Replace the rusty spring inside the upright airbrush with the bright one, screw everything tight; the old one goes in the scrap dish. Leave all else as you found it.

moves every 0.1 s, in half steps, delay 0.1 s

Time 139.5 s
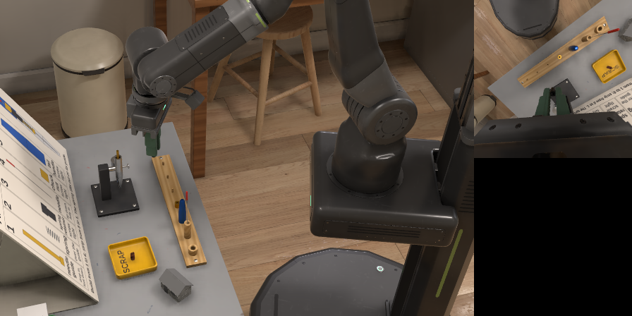C543 R466761536500600500481500402010e539645543

R446458495500478500500
R453470494500484500500
R463488496500488500500
R476500498499492502500
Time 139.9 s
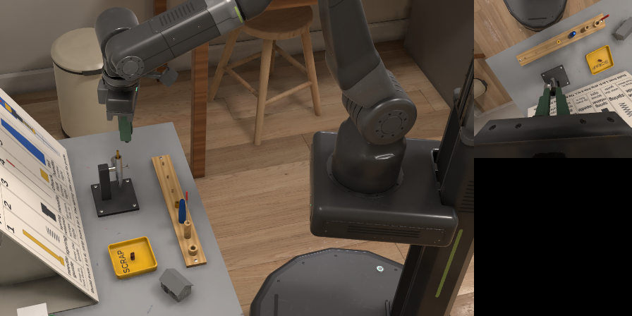C543 R454751534501600500498500400010e534647542

R489512499
R498516499
R502512501
hold
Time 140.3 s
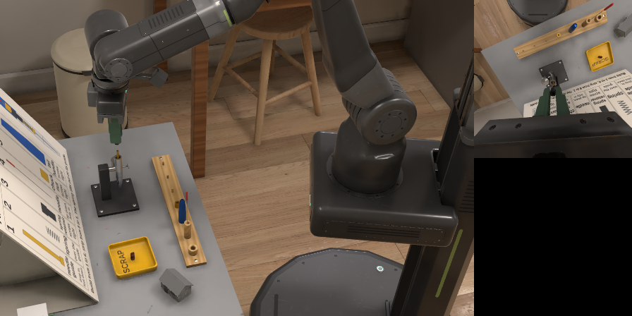C543 R451753534500600500501500400010e531649541

R502498501500498500500
R502498501
hold
hold
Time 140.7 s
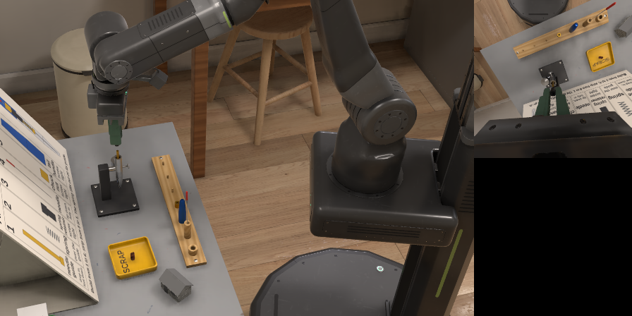C543 R451754534500600500502500400010e531649541

hold
R504498500
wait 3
R502506501
R502514501
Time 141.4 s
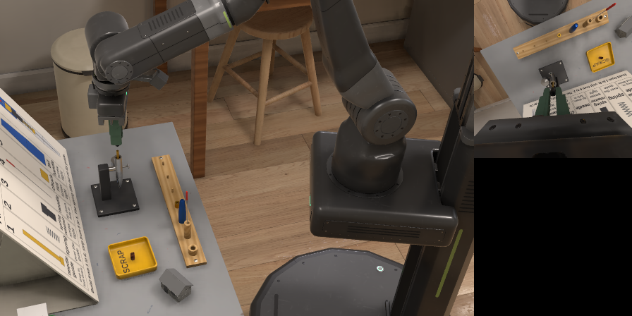C543 R451754534500600500502500400010e531649541

R502514501
R502508501
R502504501
R503502499
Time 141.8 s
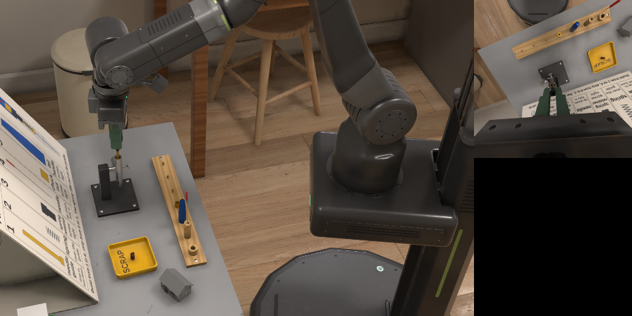C543 R451757534500600500502500400010e529650541

hold
R502500501
hold
hold
R502502501
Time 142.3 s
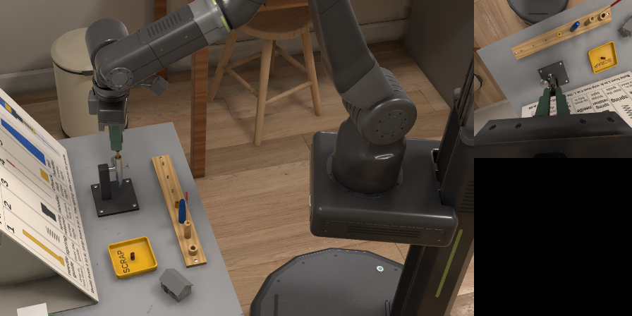C543 R451758534500600500502500400010e529650541

R502504501
hold
hold
hold
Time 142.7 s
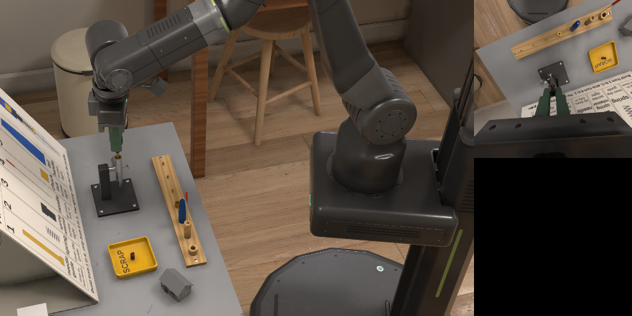C543 R451758534500600500502500400010e529650541

R502508501
R502516501
R502520501
R504518502
R504516502
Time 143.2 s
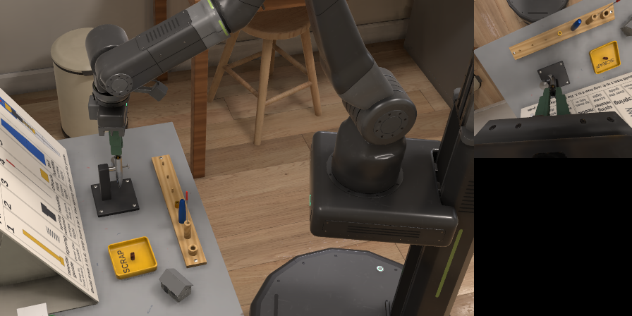C543 R451761534500600500502500400010e527651540

R502512501
R502508501
hold
R502500501
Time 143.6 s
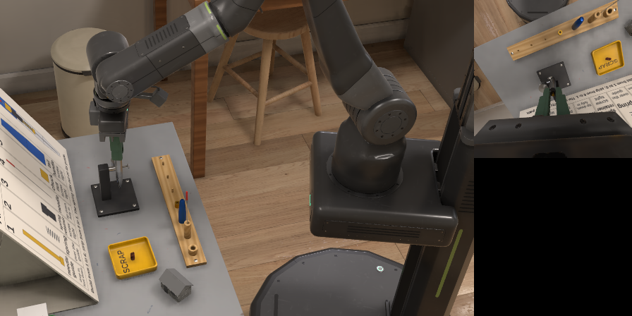C543 R451764534500600500502500400010e526652540

hold
hold
R502500501500546500500
R502500501500594500500
R502500501500612500500
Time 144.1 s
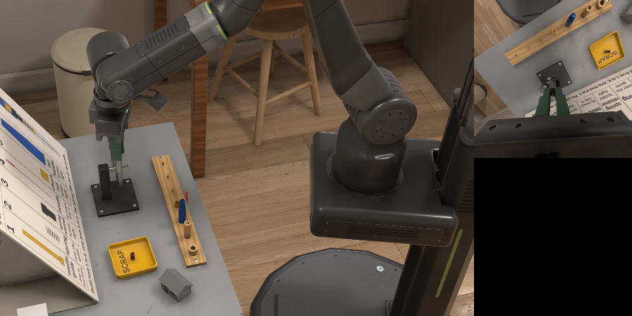C543 R451764534500600500480500402010e526652540

R502500501500612500500
R502500501500612500500
R502500501500612500500
R504500502500612500500
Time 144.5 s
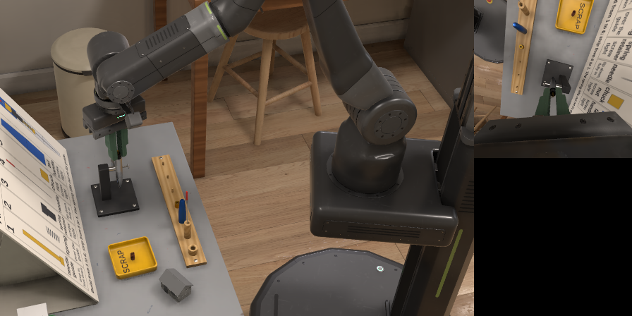C543 R451764534500600500414500449010e526652540

R504500502500612500500
R504500500501612498500
R503500499501612498500
R504500500500612500500
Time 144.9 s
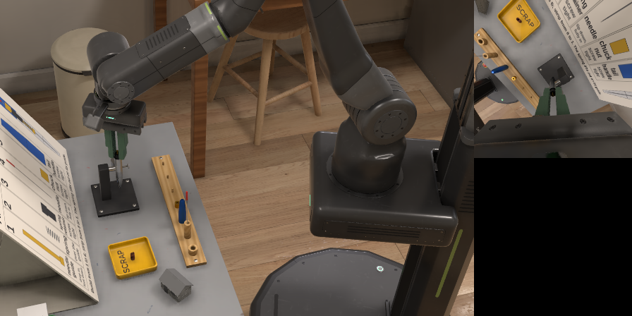C543 R451764534500600500404500530010e526652540

R504500500500612500500
R503500499498612499500
R503500499498612499500
R503500499500612500500
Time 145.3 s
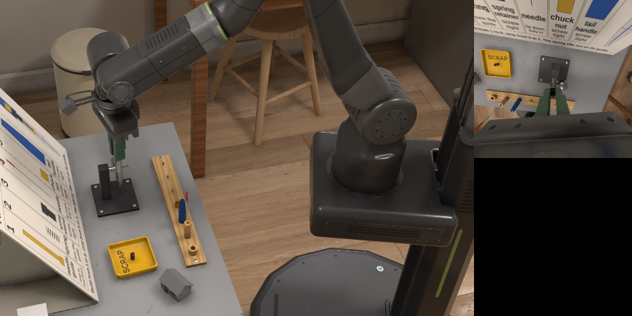C543 R451764534500600500458500591010e526652540

R503500499500612500500
R503500499500612500500
R503500499498612499500
R503500499497612501500
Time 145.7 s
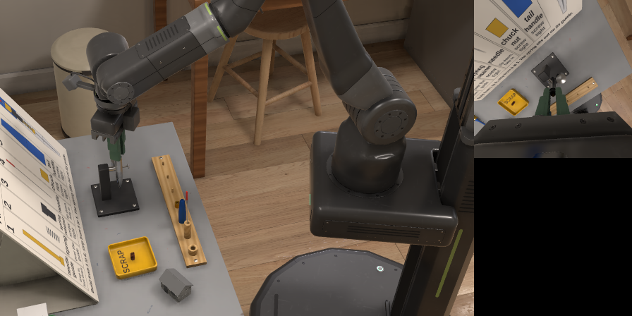C543 R451764534500600501539499592010e526652539

R503500499499612502500
R503500499500612500500
R503500499500612500500
R503500499500612500500
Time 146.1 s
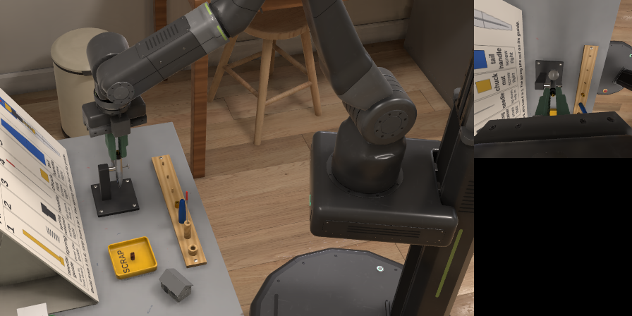C543 R451764534500600500594500533010e526652540

R503500499500612500500
R503500499499612502500
R502500501499604502514
R502500501500564500507
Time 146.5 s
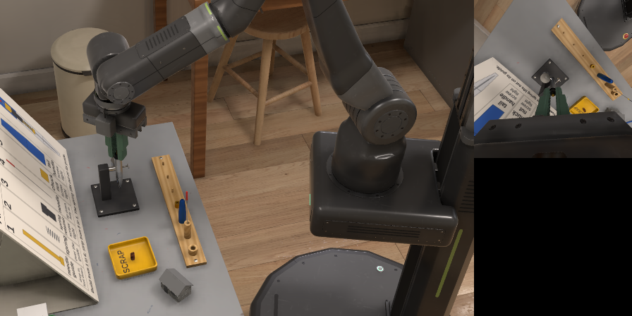C543 R451764534500600500588500453010e526652540

R502500501500524500500
hold
hold
hold
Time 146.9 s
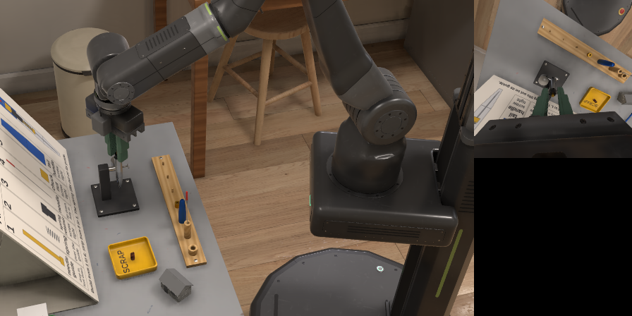C543 R451765534500600500577500437017e526652540

R502498501500492500500
R502498501500452500500
R502498501500412500500
R502498501500392500500
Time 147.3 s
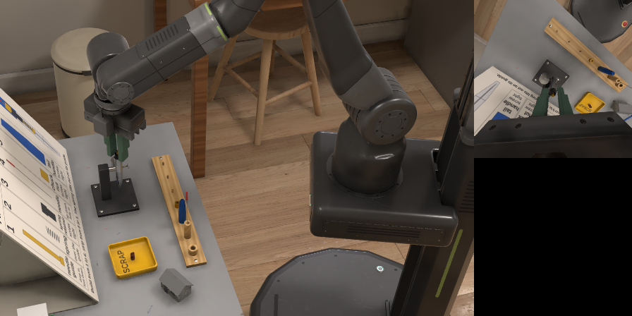C543 R451765534500600500590500457017e526652540

R503498499500388500500
R503498499500388500500
R502498501500388500500
R502500501500388500500
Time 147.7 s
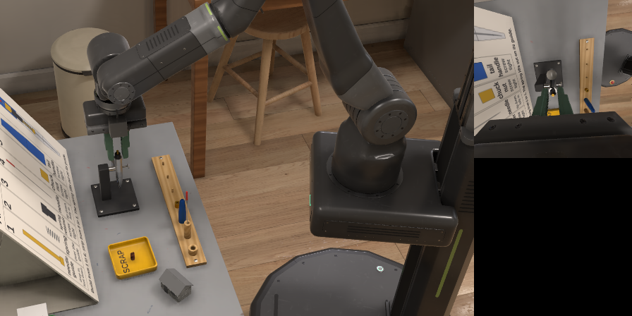C543 R451765534500600500593500537017e526652539

R502500501500388500500
R502498501500388500500
R502498501500388500500
R502498501500388500500
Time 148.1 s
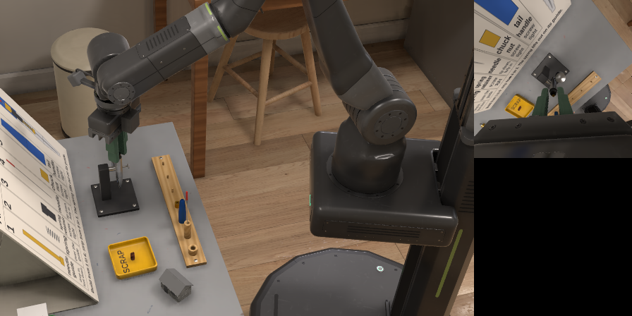C543 R451765534500600500535500594017e526652540

R502498501501388498500
R504498502500388500500
R502498501500388500500
R502498501500388500500
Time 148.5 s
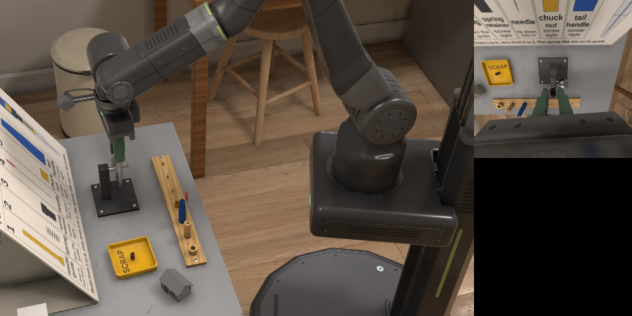C543 R451765534500600500454500589017e526652540

R502498501500388500500
R502498501500388500500
R502498501500388500500
R502498501500388500500
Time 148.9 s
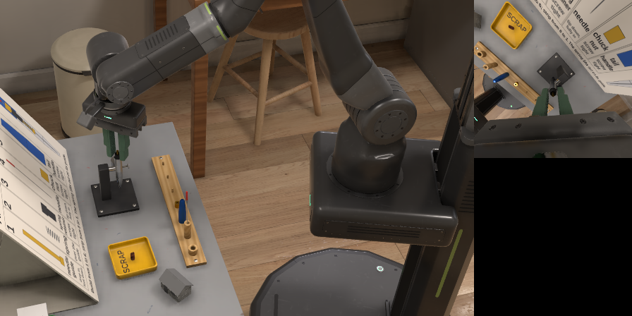C543 R451764534500600500403500525017e526652540

R502498501500390500500
R502498501499390502500
R502498501499388502500
R502498501500388500500
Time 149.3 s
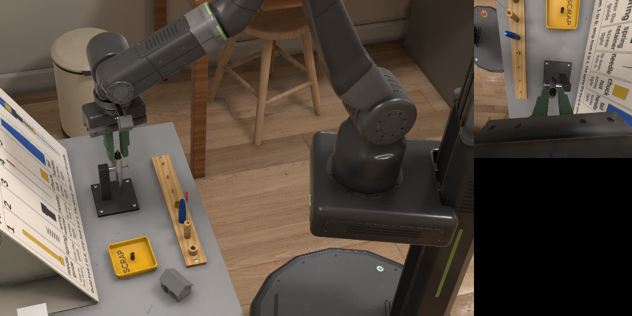C543 R451764534500600500416500446017e526652540

R502498501500396500500
R502500501500434500500
R504498502500476500500
hold
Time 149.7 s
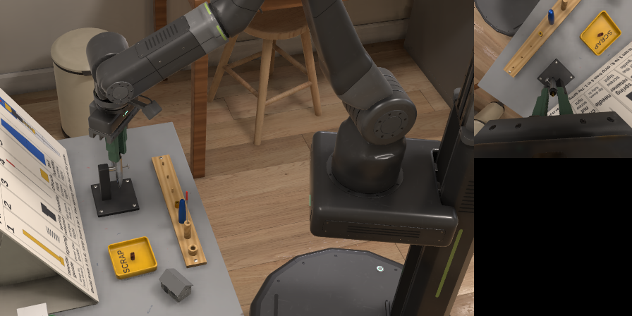C543 R451764534500600500462500408017e526652540

R502498501500500500483
hold
hold
hold
hold
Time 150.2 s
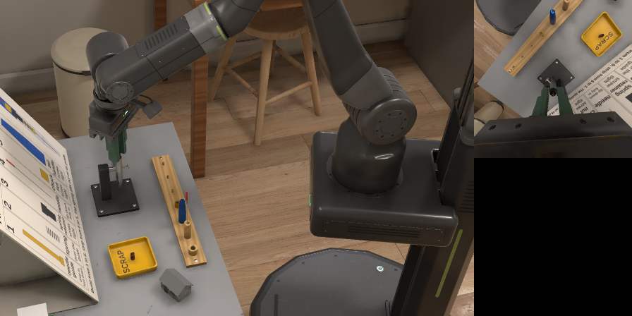C543 R451764534500600500462500408015e526652540

hold
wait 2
R502498501499546502500
R502498501499592502500
R502498501500610500500
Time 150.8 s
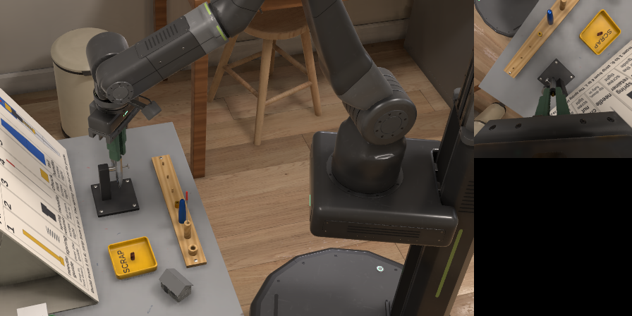C543 R451764534500600500450500413010e526652540

R502498501500612500500
R502498501500612500500
R502498501500612500500
R502498501500612500500
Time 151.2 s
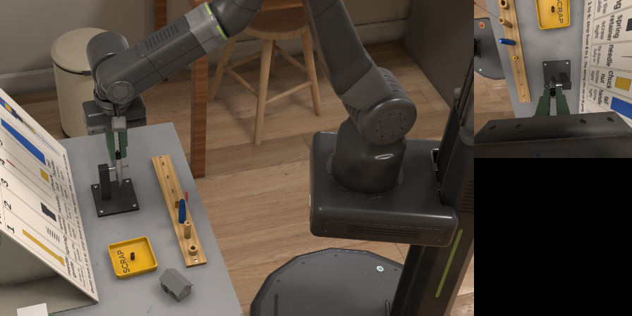C543 R451764534500600500403500478010e526652540

R502498501500612500500
R502498501500612500500
R502498501500612500500
R504498502502612501500
